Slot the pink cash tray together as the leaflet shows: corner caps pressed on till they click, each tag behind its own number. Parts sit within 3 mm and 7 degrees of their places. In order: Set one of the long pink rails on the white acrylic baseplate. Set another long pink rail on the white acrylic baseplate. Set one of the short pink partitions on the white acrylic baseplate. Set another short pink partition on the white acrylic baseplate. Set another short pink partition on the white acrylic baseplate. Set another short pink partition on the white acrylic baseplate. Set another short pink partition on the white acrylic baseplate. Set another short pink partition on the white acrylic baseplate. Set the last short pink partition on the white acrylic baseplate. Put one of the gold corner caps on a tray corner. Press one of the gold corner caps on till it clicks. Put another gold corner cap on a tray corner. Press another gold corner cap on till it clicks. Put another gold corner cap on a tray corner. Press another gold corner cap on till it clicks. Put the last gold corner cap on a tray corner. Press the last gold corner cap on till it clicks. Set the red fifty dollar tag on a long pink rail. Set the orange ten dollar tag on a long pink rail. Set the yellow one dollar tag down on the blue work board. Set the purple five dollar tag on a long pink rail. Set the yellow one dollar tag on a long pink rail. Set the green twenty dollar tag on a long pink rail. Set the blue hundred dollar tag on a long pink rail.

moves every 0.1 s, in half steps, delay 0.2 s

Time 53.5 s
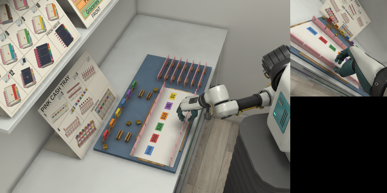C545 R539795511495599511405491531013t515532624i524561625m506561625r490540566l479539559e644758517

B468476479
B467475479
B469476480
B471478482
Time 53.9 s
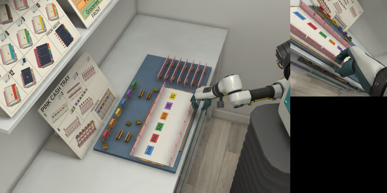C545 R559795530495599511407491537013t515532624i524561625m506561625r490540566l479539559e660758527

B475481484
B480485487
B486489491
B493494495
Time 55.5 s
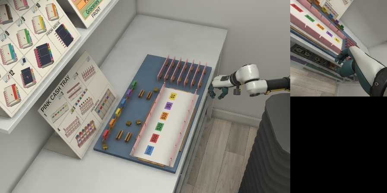C545 R578795547496599511410491543013t515532624i524561625m506561625r490540566l479539559e682758538

R443500565497498500500
R435498570499496501500
R432496573499496501500
R433496572497498503500
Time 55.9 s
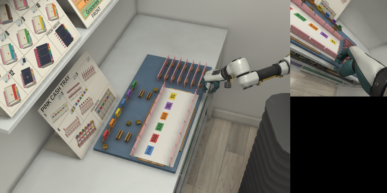C545 R568795559495599510409492541013t515532624i524561625m506561625r490540566l479539559e673749558

R432496573497498503500
R434496573499496501500
R434496576500496503500
R434496576500498503500
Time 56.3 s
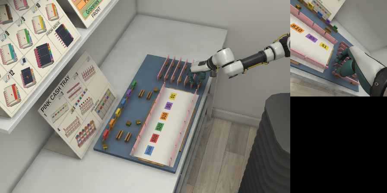C545 R554795575494600508408491539013t515532624i524561625m506561625r490540566l479539559e661740571

R434498573499498501500
R433498572499496501500
R434498573500496503500
R436498575500496503500
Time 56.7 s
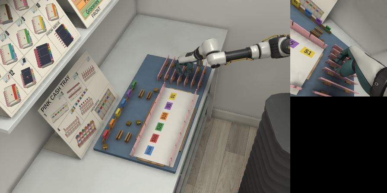C545 R542795590493600506408491538013t515532624i524561625m506561625r490540566l479539559e648743571

R436502572
R439504566499498501500
R446508559499496501500
R459514544
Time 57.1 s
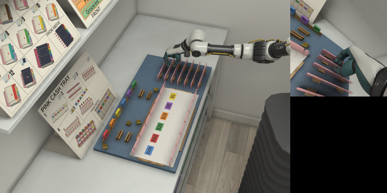C545 R526795609491600504407491535013t515532624i524561625m506561625r490540566l479539559e629746566

R475518523501498501500
R489512505
hold
hold
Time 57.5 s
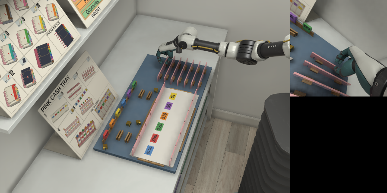C545 R518799618490600503406490534013t515532624i524561625m506561625r490540566l479539559e610742562

hold
hold
hold
R504496496
R507496496
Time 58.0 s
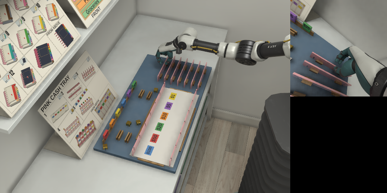C545 R517799618490599503406490534013t515532624i524561625m506561625r490540566l479539559e609742561

hold
hold
hold
R502506496
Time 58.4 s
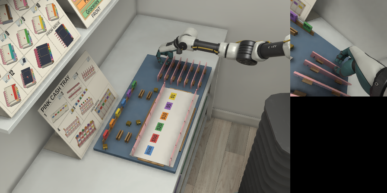C545 R518799617490599503406490534013t515532624i524561625m506561625r490540566l479539559e610743561

R502518496
R502522493
R503518494
R503510494
R503500497
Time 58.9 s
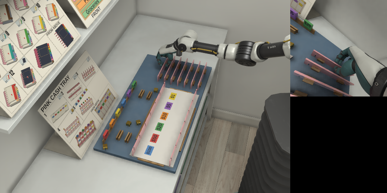C545 R518802617490599503406490534013t515532624i524561625m506561625r490540566l479539559e608743560

hold
hold
Rt500504500i500496500m500495500
hold
Rt500504500i500496500m500495500
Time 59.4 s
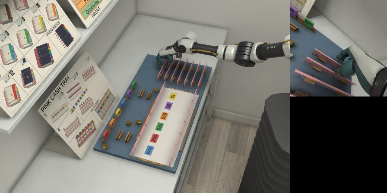C545 R518805617490599503406490534013t515532624i524561625m506561625r490540566l479539559e608743559

Rt500504500i500496500m500495500
Ri500496500m500499499
Rt500504500i500496500m500500499
Rt501500500i500499500m500498499
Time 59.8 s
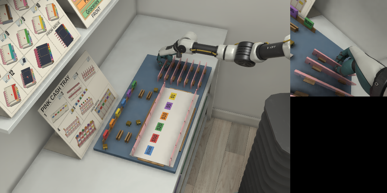C545 R518805617490599503406490534005t515536624i524557625m507556626r490540566l479539559e608743559

Rt501505498i499498499m499495499r500501499
Rt501511495i498495497m499492497r500500497l501501498
Rt501515494i498493497m499491496
Rr500500497l501500497
Rt502513495r500500497l500500497
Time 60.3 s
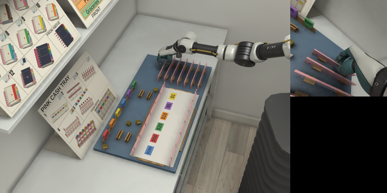C545 R518805617490599503406490534000t515539623i524554625m506554625r490540564l479539558e607743559

Rr500500497
Rr500500497l500500498
Rr500500497l500501498
hold
Rt501513495r500501498l500501498
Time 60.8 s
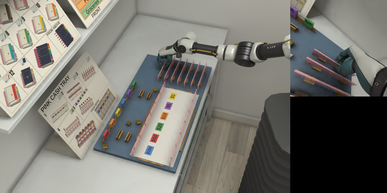C545 R518805617490599503406490534000t515540623i524554625m506554625r490540560l479539554e608743559

hold
R506494497
Rr499501499l500501499
R504494499
hold
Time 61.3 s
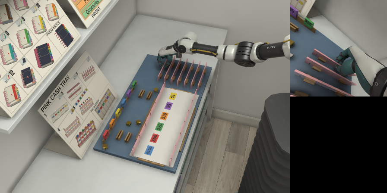C545 R518805617490599503406490534000t515540623i524554625m506554625r490541557l478541552e608743559

Rr500501499
R504482496
R504462496
R503438492
R502418482500496500500
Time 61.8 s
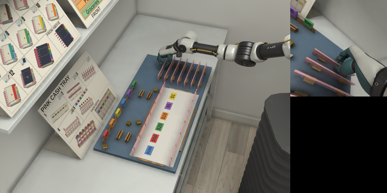C545 R518803617490599503406490534000t515540623i524554625m506554625r490542556l478542551e608743560

R497416459500488500500
R493434429500478500500
R490458405499472499500
R489476395497470500500
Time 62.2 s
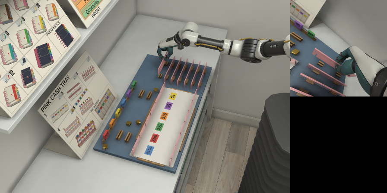C545 R518788611490599504405489528000t515540623i524554625m506553625r490542556l478542551e615743564

R487488394499468501500
R489496395500466500500
R487498394499466499500
R487496394497468500500t500512496r500501499
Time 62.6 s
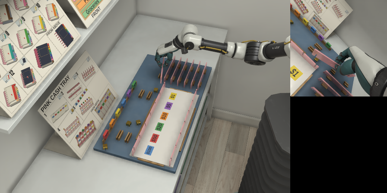C545 R515784590490599501401490506000t515540623i524554625m506553625r490542556l478542551e620746564

R487496394499468501500
R489496395500468500500
R487496394500468500500
R489496395500468500500
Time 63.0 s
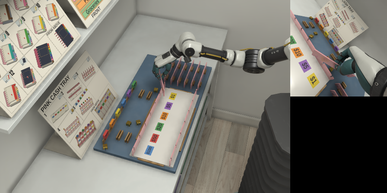C545 R512784567490599498402490482000t514539624i523554625m506553625r490543556l478542551e617751556

R489496395499468499500
R489496395499468499500
R489496395499468501500
R489496395499468501500
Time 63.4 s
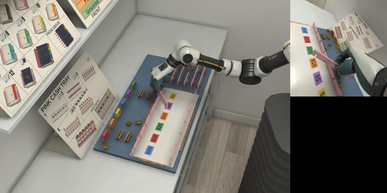C545 R509784545491600496409490459000t514539624i524554625m506553625r490543556l478542551e611757545

R489496395500468500500
R489496395500468500500
R489496395500468500500
R489496395500468500500
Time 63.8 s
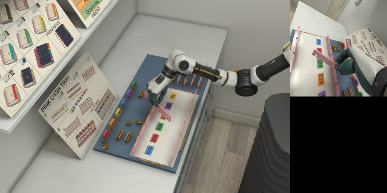C545 R506784522492599494421490439000t514539624i523554625m506553625r490543556l478542551e604759530

R489496395500468500500
R489496395499470499500
R489496395500470500500
R489498395499468501500
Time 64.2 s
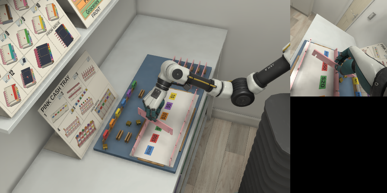C545 R503784500494599492438490422000t514539624i523554625m506553625r490543556l478542551e596758514

R490506399499468501500
R490516405500472500500
R492524425500478500500
R497528456500486500500
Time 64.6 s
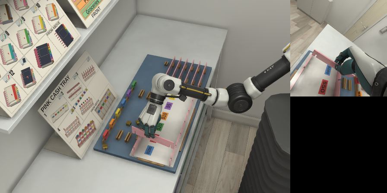C545 R501786478496599490458489410000t514539624i524554625m506553625r490543556l478542551e589752500

R501524480
hold
hold
hold
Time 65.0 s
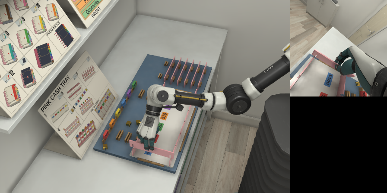C545 R500791470497599490466490407000t514539624i524554625m506553625r490543556l478542551e585748494

R503498497
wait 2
R501498499
hold
R501498499
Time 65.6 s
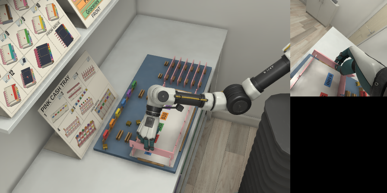C545 R500791470497599490466489407000t514539624i524554625m506553625r490543556l478542551e585748494

hold
hold
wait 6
R503496497501498501500
R504494496
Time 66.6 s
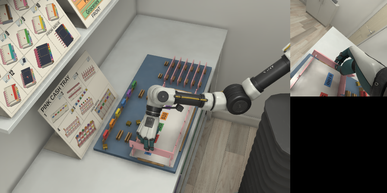C545 R500792470497599490466489407000t514539624i523554625m506553625r490543556l478542551e585748494

R504494496503498500500
R504496496503498500500
R504500496503498500500
R503506497
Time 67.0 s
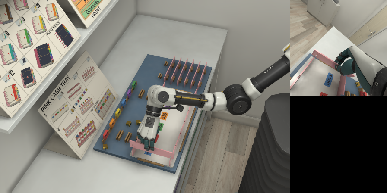C545 R500791470497600491467491406000t514539624i523554625m506553625r490543556l478542551e585748494

R503508497
R501508499
R501508499
R501508499
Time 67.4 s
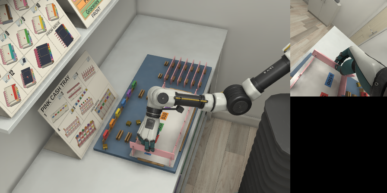C545 R500793469497600492468491406000t514539624i523554625m506553625r490543556l478542551e585748493

R503508497
R503508497
R501508499
R501508499
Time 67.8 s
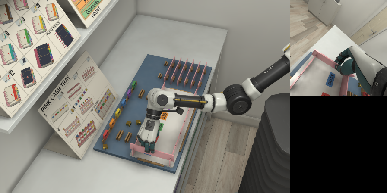C545 R500796469497600492467491406000t514539624i523554625m506553625r490543556l478542551e585748493

R501508499
R501508499
R503508497
R503508497
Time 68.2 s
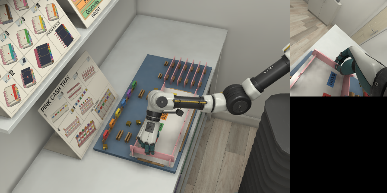C545 R500798469497600492467491406000t514539624i523554625m506553625r490543556l478542551e585748494

R503508497
R501506499
R501508499
R501508499
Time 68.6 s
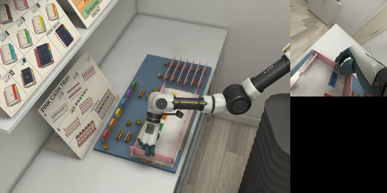C545 R500801469497600492468491406000t514539624i523554625m506553625r490543556l478542551e585748494

R501504499
Rt499513496m500494497
hold
hold
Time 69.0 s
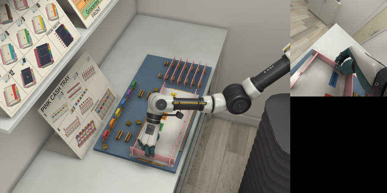C545 R500802469496600492468491406000t514539624i523554625m506553625r490543556l478542551e585748494

R501498499
hold
hold
hold
R501496499
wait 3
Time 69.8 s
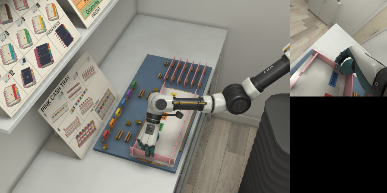C545 R500802469497600492467491406000t514539624i523554625m507553625r490543556l478542551e585748494

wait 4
Rt500511496m499494497
Rt500505498i500498499m500498499
Rt500499500i500501500m500501500
Rt500497500i500503500m500503500
Rt500495500i500504500m500504500
Rt500495500i500505500m500506500r500499504l500499503
Rr500499503
Rr500498506l501498506
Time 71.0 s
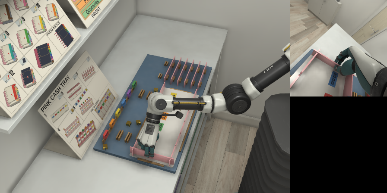C545 R500802470497600492467491406007t514535624i524558625m507558626r490543556l478542551e585748494

R503496497r500499504
R503482497t501500500r500500504l500500503
R504464499r500500502l500500502
R509452524500508500500r500500502
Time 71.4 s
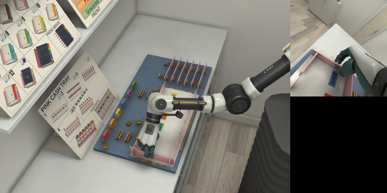C545 R500801469497600492467491406013t514533624i524560625m507561626r490541562l479539557e585748494

R514450556500518500500r500500502
R519466584500526500500r500500502l501500501
R522484598500532500500r500499501
R521496604500534500500r500499501
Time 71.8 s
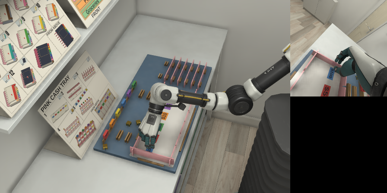C545 R502792477495600492459491409013t515533624i524561625m507561626r490541565l478539559e588751496

R520498605500534500500
R521498604500532500500
R521498604500532500500
R523496602500534500500
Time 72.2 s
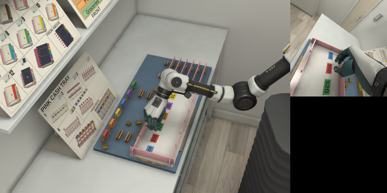C545 R506791500494600493438491422013t515533624i524561625m507561626r490540566l479539559e597759510

R523496605500534500500
R521498604500534500500
R521498604501534501500
R523496602501534501500
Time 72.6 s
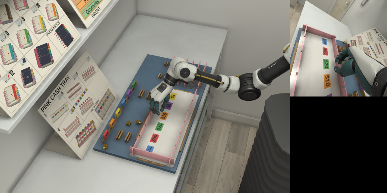C545 R510791520492600495423491437013t515533624i524561625m507561626r490540566l479539559e607762526

R521496601500532500500
R520498602500532500500
R520498605500534500500
R521496604501534501500
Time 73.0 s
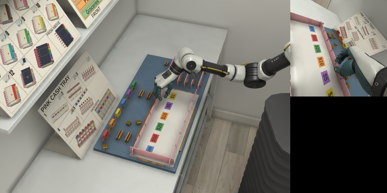C545 R514791546491600497408490461013t515533624i524561625m507561626r490540566l479539559e616760542

R521496604501534501500
R521496604500534500500
R521496604500534500500
R521498604501534501500
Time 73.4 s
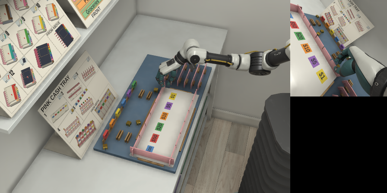C545 R519791569490599499402490485013t515533624i524561625m507561626r490540566l479539559e624754556

R520498605501534501500
R521498604500534500500
R520496602500534500500
R520504597503532500500
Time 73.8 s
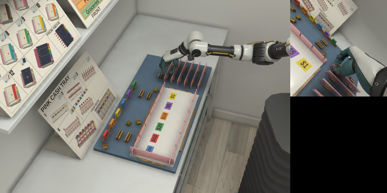C545 R523792592490599501401490511013t515533624i524561625m507561626r490540566l479539559e628747565

R518514588503528500500
R513528557500520500500
R505534520
R501528499
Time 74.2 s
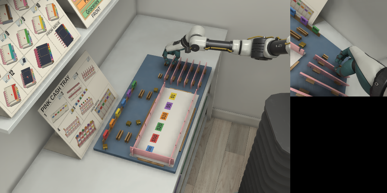C545 R527793611490599503405490530013t515533624i524561625m507561626r490540566l479539559e627743568

hold
hold
hold
hold
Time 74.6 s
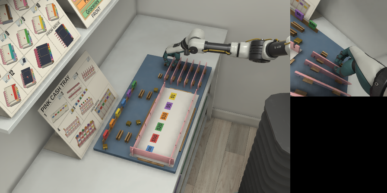C545 R527799614490599503406490534013t515533624i524561625m507561626r490540566l479539559e625745566

hold
R500496497
R500494497
R500494497
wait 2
R497508497
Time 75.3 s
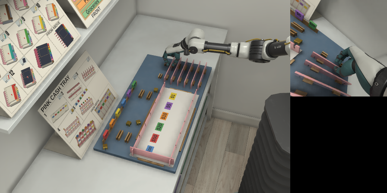C545 R527799614490599503406490534013t515533624i524561625m507561626r490540566l479539559e625745566

R496520496503500500500
R497524497
R500520497
R500512497500500500500
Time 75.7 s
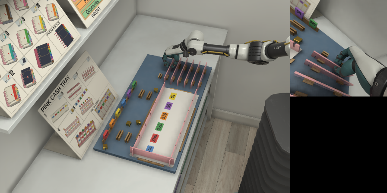C545 R526802614490599504406490534013t515533624i524561625m507561626r490540566l479539559e623746565

R503502497
hold
Rt500504500i500496500m500494499
hold
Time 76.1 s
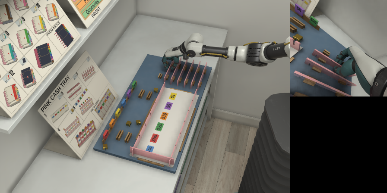C545 R526805614491599504406490534013t515533624i524561625m507561626r490540566l479539559e621747563

Rt500504500i500496500m500495500
Rt500504500i500496500m500496500
Rt500504500i500496500m500495500
Rt499500500i500495500m500499500
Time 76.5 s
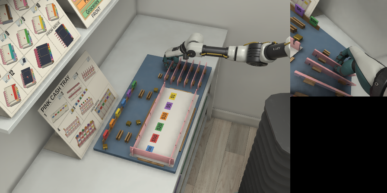C545 R526805614490599504406490534004t515537624i524556625m507555625r490540566l479539559e622747563

Rt500503499i499499500m499498499
Rt501510496i499497498m499496497r500501498l500500498
Rt502516494i498495497m499493496r500500497
Ri499494497r500500497l500500497
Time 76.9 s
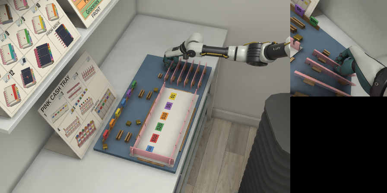C545 R526805614490599504406490534001t515537624i524554626m506554625r490540566l479539559e622747563

Rr500500497
Rr500500497l501501498
Rt501514495r500500497l501501498
Ri498494498r500500497l500501498
